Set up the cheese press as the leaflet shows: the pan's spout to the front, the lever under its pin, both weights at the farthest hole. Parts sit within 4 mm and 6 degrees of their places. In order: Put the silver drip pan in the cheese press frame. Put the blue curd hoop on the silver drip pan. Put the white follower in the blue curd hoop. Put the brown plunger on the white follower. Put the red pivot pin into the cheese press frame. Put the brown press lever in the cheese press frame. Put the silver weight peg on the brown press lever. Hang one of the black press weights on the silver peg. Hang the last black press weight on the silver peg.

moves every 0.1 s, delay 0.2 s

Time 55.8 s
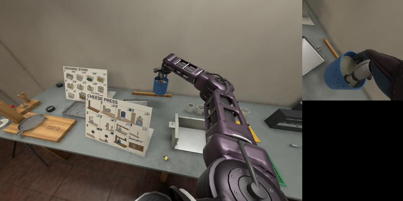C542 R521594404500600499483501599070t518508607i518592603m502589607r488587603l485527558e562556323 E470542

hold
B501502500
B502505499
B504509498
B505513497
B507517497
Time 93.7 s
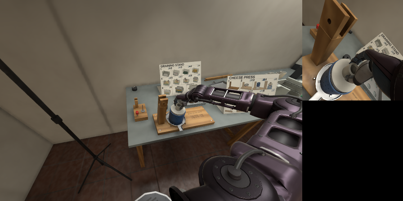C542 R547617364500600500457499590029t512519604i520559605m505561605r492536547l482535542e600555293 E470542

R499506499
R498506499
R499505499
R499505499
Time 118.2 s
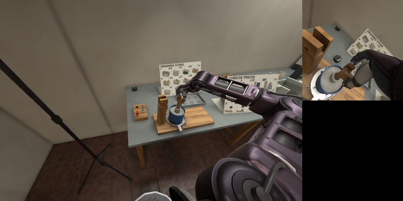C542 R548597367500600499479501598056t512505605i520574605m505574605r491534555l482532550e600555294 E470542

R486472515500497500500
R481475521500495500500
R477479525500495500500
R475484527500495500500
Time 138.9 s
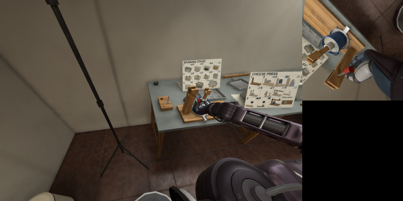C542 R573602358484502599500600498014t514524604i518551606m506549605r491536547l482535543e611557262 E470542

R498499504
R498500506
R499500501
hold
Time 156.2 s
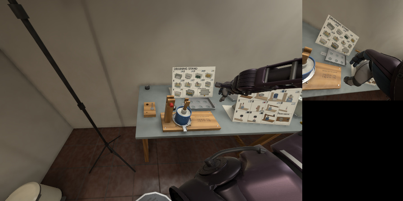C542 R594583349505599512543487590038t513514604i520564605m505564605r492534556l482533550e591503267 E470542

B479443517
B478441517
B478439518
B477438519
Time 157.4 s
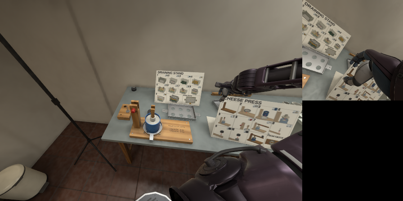C542 R594583349505599512543487590038t513514604i520564605m505564605r492534556l482533550e591503267 E470542

B476433520
B476434520
B476434520
B475434520
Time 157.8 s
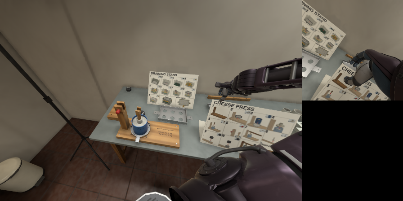C542 R594583349505599512543487590038t513514604i520564605m505564605r492534556l482533550e587503266 E470542

B476435519
B476436519
B477436519
B477438519
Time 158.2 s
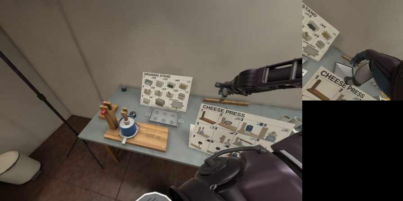C542 R594583349505599512543487590038t513514604i520564605m505564605r492534556l482533550e591503267 E470542

B477438519
B478440518
B479443517
B480445516
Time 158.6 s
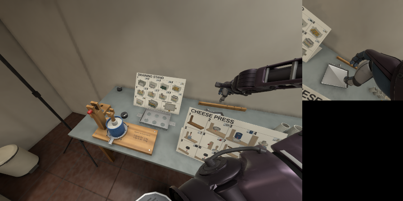C542 R594583349505599512543487590038t513514604i520564605m505564605r492534556l482533550e590503267 E470542

B480446516
B481447515
B481449515
B482453514
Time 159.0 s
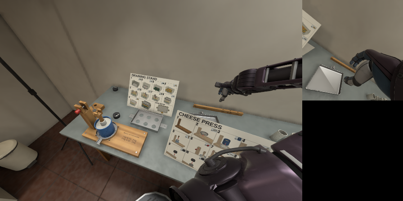C542 R594583349505599512543487590038t513514604i520564605m505564605r492534556l482533550e591503267 E470542

B483455514
B484456513
B484459512
B485463511
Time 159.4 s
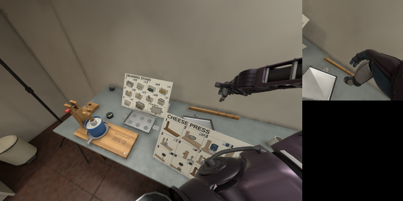C542 R594583349505599512543487590038t513514604i520564605m505564605r492534556l482533550e591503267 E470542

B487465511
B488467510
B489470509
B490474508
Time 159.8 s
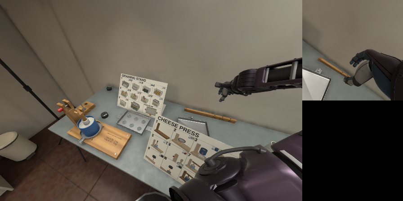C542 R594583349505599512543487590038t513514604i520564605m505564605r492534556l482533550e589503267 E470542

B491477507
B492480506
B493482505
B495485504
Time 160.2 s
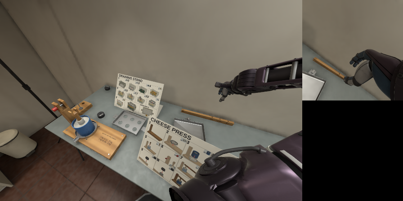C542 R594583349505599512543487590038t513514604i520564605m505564605r492534556l482533550e590503267 E470542

B496489503
B497492503
hold
B499498501
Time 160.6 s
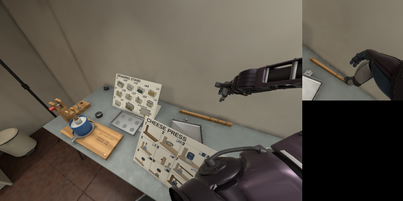C542 R594583349505599512543487590038t513514604i520564605m505564605r492534556l482533550e590503267 E470542

hold
hold
hold
E496501
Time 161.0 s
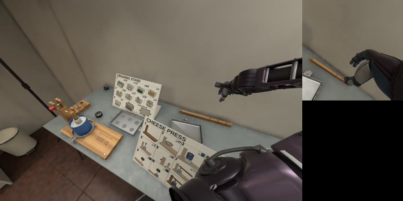C542 R594583349505599512543487590038t513514604i520564605m505564605r492534556l482533550e591503267 E470542

E476503
E447507
E419510
E409511
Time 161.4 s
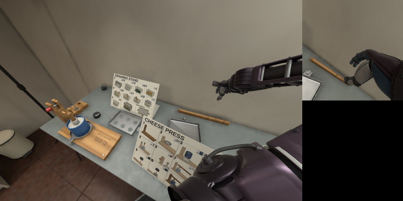C543 R585583355504599512536487592038t513514604i520564605m505564605r492534556l482533550e587503274 E466542

E422509
hold
hold
hold
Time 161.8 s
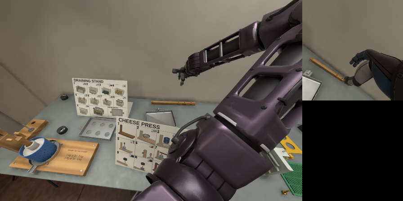C545 R539582375500599513504487599038t513514604i520564605m505564605r492534556l482533550e568502299 E447545

hold
hold
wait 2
R499503502t500502500
R499507507t500510499i500496500m500496500r500500499l500500499
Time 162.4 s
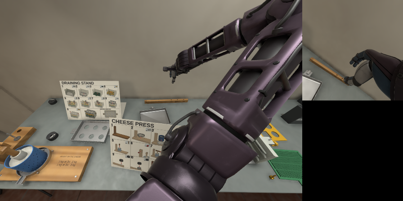C545 R535582376500599513501487599038t513514604i520564605m505564605r492534556l482533550e566502301 E445545

R500517514499499500500t500504500i500499500m500499500l501500500
R502525521498498500500t500511498i500494499m500494499r500500498l500500498
R503533527497498500500t500496501i500500501m500500501r500500501l500500501
R503536531497498499500i500501501r500500501l500500501
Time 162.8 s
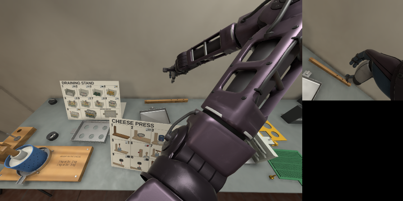C545 R536589382499599511500489599025t513523603i520560605m505560604r492534554l482533549e566507306 E445545

R503539533498498499500
R503540532498498499500m500501500
R503542529
R502543525499499500500
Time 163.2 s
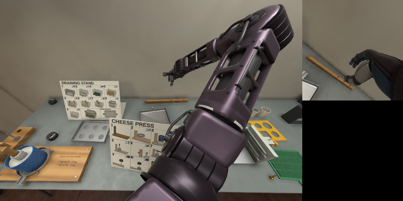C545 R537604394500600507497493600034t513516605i520562606m505562606r492534556l482533550e563518318 E445545

R501544521
R500546518500499500500
R500548515
R501547514
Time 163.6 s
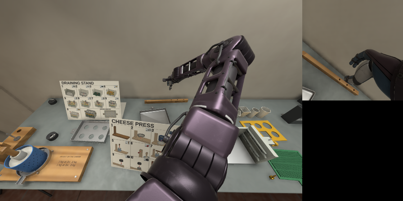C545 R538621402500600505496495600034t513516605i520562606m505562605r492534556l482533550e562535326 E445545

R501546512
R500542510
R499538507
R499534505
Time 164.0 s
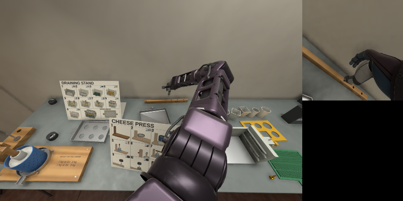C545 R538636407500600505496495600034t513516605i520562606m505562605r492534556l482533550e562554329 E445545

R499530503
R499524502
R499517500
R499511499
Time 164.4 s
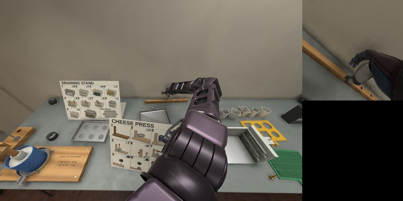C545 R538649409500600506496494600034t513516605i520562606m505562605r492534556l482533550e560568329 E445545

hold
R500501499
hold
hold
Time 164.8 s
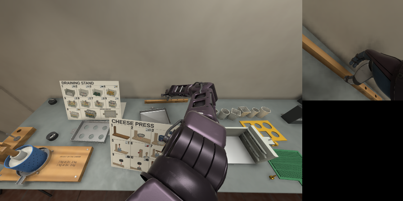C545 R538651409500600506496494600034t513516605i520562606m505562605r492534556l482533550e559571329 E445545

hold
hold
hold
R499499497
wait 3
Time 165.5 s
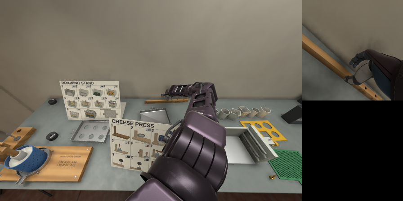C545 R538651409500600506496494600034t513516605i520562606m505562605r492534556l482533550e559571329 E445545

hold
R500500499
R499502499
R499504500
R499505500
R499505500
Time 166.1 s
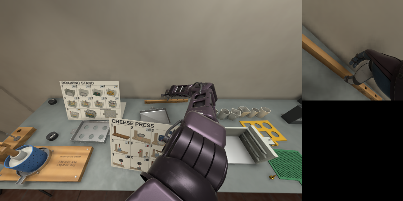C545 R538652409500600506496494600034t513516605i520562606m505562605r492534556l482533550e558572329 E445545

R498505499
R498505499
R499506499
R499506499
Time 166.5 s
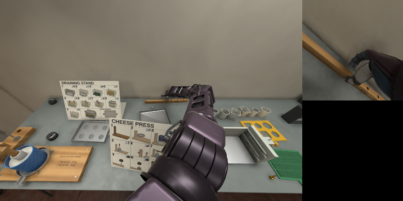C545 R538654409500600506496494600034t513516605i520562606m505562605r492534556l482533550e557575329 E445545

R499506498500501500500
R499506498
R499506498
R500506499
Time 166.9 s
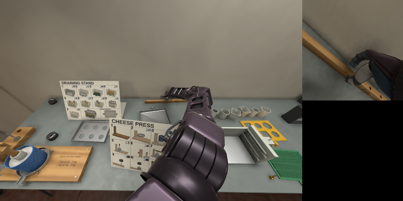C545 R538657409500600506497494600034t513516605i520562606m505562605r492534556l482533550e556577328 E445545

R500506499
R499506499
R499505499
R499504498
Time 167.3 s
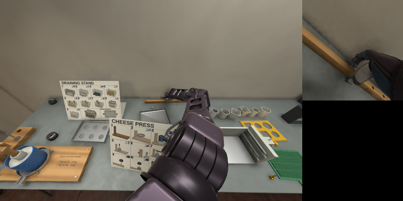C545 R538659410500600506497494600034t513516605i520562606m505562605r492534556l482533550e554580328 E445545

R499503498
hold
R499500499
hold
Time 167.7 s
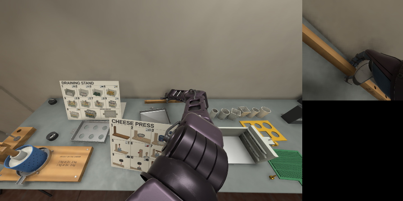C545 R538661410500600506497494600034t513516605i520562606m505562605r492534556l482533550e553581328 E445545

hold
hold
Rt500506500i500494500m500495500
hold
Rt500506500i500493500m500495500
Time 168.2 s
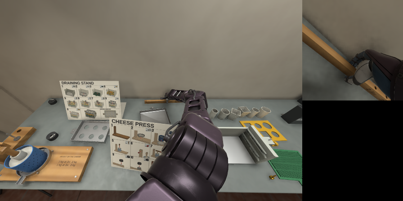C545 R538661410500600506497494600032t513517605i520561606m505561605r492534556l482533550e553582328 E445545

Rt500505500i500493500m500495500
Rt500504500i500493500m500495500
Rt500504500i500498500m500495500
Rt499501500i500500499m500494500
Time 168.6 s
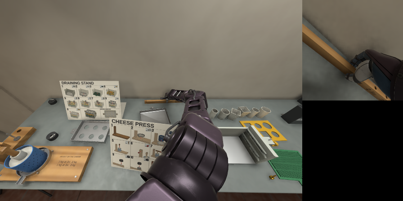C545 R538661410500600506497494600017t513524605i520553606m505554606r492534556l482533550e553582328 E445545

Rt500502499i500498499m500499499
Rt501516495i499489497m500493497r500500499l500500499
Rt503530487i497483494m500487493r500500497l500500498
Rt505538479i496479491m499482490
Rl501500498
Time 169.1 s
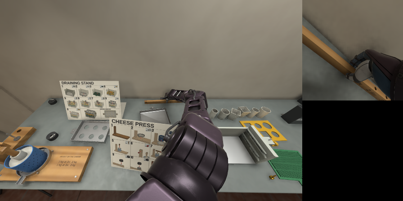C545 R538661410500600506497494600014t513525604i520551606m505552605r492534555l482533550e553582328 E445545

Ri496479491r500500498l501500498
Rr500500498
Rr500500498l500500498
hold
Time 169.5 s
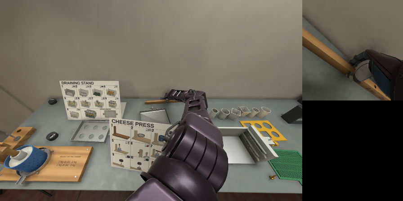C545 R538661410500600506497494600012t513527604i522550606m508551605r492534552l483533547e553582328 E445545

Rr500500498l500500498
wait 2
R499497497t506536479i494479490r500501498l500501499
R499494497
R500490497
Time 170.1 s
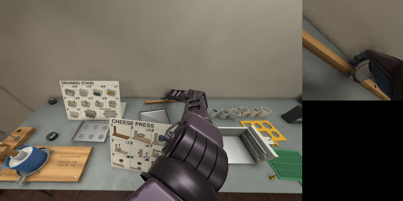C545 R538661410500600506497494600012t513527604i522550606m508551605r492534549l482533544e553582328 E445545

R499485497
R499480496m496482490r499501499l500501499
R498473495
R499468492
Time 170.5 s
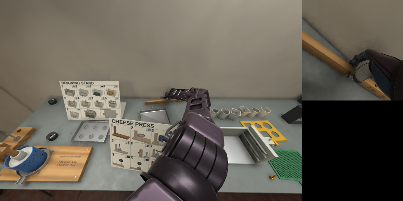C545 R538656409500600506497494600012t513526604i522550606m508551605r492535548l482534544e556577328 E445545

R498463491t507537479m495482490r500501500
R498460489
R497458488
R496456487499499500500
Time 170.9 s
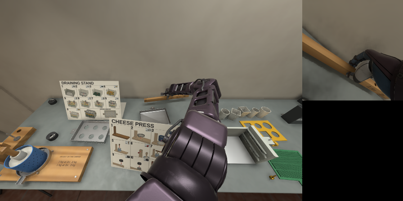C545 R538644407500600506497494600012t513526604i522550606m505551605r491536547l482535543e561563329 E445545

R495455486t507537479m500484491
R494455485
R493455483500499500500
R492457481
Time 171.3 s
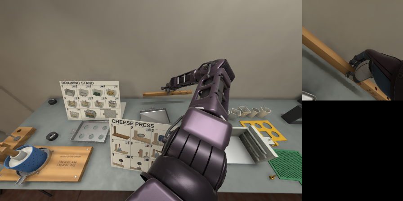C545 R536626402500600506496494600012t515526604i522550606m502550604r491536547l482535543e561543329 E445545

R491459480499498500500m502486493
R490459481499498500500
R489459481i494478489
R489459482500498500500
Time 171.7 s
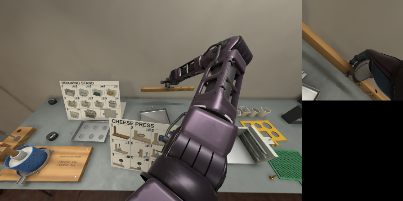C545 R533612396500600506494494600012t516526604i522550606m504550604r491536547l482535543e561526324 E445545

R489460482500497500500
R484463482500496500500t503537480
R478467482499495501500e484468486
R469473483499494500500
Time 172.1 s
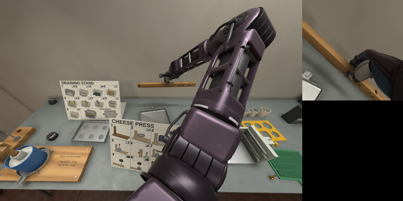C545 R528596389500600506490494599012t516526604i521550606m505549604r491536547l482535543e558513318 E445545

R463476485500493500500
R459480485500492500500e479482496
R459482486500492500500e484487497
R459483486500491500500t502537480e492496500
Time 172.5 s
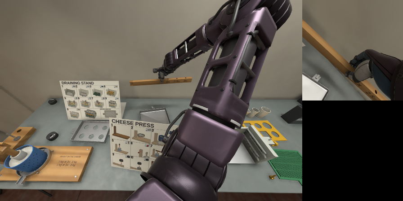C545 R514588384499600505481494598012t516526604i521550606m505549604r491536547l482535543e552504314 E445545

R458485487500491501500e502505503
R459488487500491501500
R459491487500492500500
R458494486500492500500
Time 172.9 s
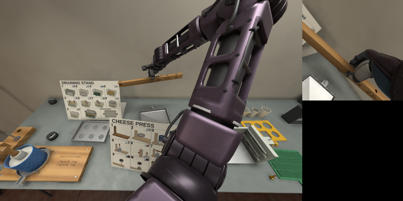C545 R499582379498600505470494595012t516526604i521550606m505550605r491536547l482535543e550503315 E445545

R456497486500491500500
R455498486500491501500t501537480e488509514
R455498486500491501500e487511515
R456498486500491501500
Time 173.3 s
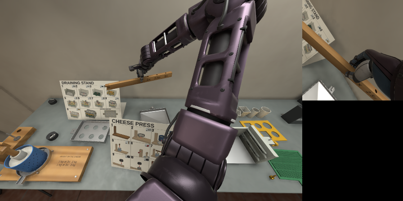C545 R485581375498600505460495592012t515526604i521550606m505550605r491536547l482535543e543503318 E445545

R457498486500491500500
R456498486500491500500e478506511
R456498487500491501500
R461499489500492501500e480510511
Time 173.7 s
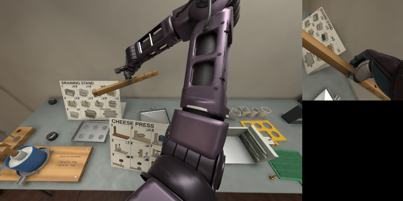C545 R468581370498600505450495587012t512527604i521550606m505551605r491536547l482535543e535505323 E445545

R465499491500493501500e483510510
R474499492500495501500
R484498494500496501500t507536481m499483491
R493498496
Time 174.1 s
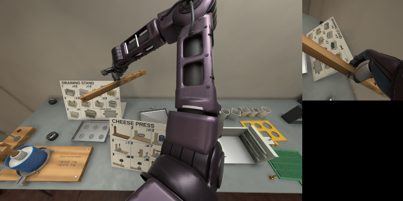C545 R454581367497600504442495581012t511527604i521549605m505552605r491536547l482535543e528509326 E445545

hold
hold
R500499498
hold
B500501499
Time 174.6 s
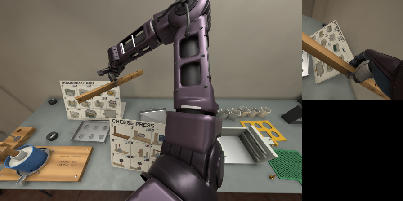C545 R452581366496600504441494581012t511526604i520550605m504552605r491536547l482535543e526509326 E445545

B501505497
B502511495
B503517491
B504522488
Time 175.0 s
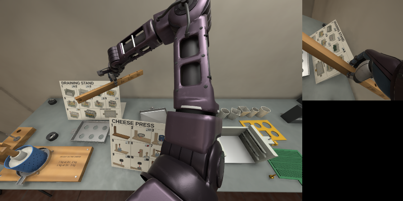C545 R452581366496600504441494581012t511526604i520550605m504552605r491536547l482535543e526509326 E445545

Rt508536480i495478488 B506528485
B507534482
B508540479
B509544477
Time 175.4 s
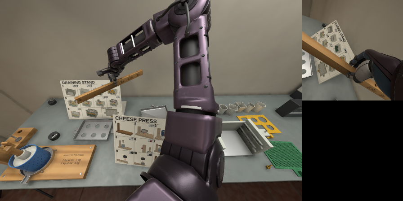C545 R452581366496600504441494580012t512526604i521549605m504551605r491536547l482535543e526508326 E445545

B510549474
B511553471
B512557469
B513562467
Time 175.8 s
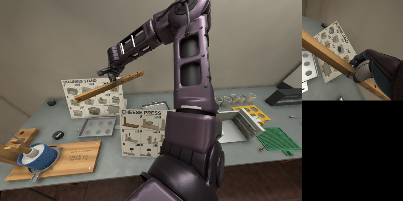C545 R452581366496600504441494580012t513526604i521549605m504551605r491536547l482535543e526509326 E445545

B514565465
B515569463
Ri495477488 B516570463
B516573461
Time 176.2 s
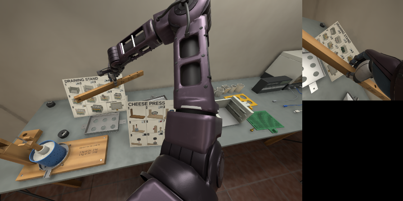C545 R452581366496600504441494580012t513526604i521549605m504551605r491536547l482535543e527509329 E445545

B516574460
B517576459
Rm501486493 B517577458
B517577459
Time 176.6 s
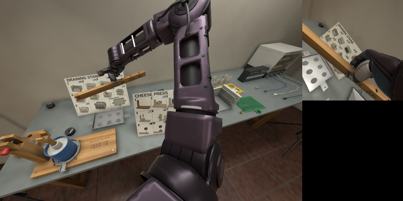C545 R452581366496600504441494581011t515526604i519550605m503549604r491536547l482535543e527509329 E445545

B517578458
Rt503537480m499488494 B517577459
B517577459
B517575460
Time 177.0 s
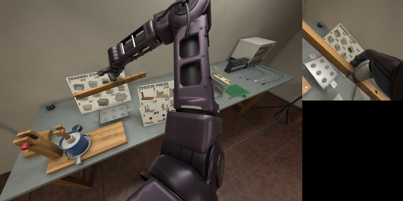C545 R452581366496600504441494580011t515526604i519550605m505549604r491536547l482535543e526509327 E445545

B516573461
B516571462
B515567464
B514564465
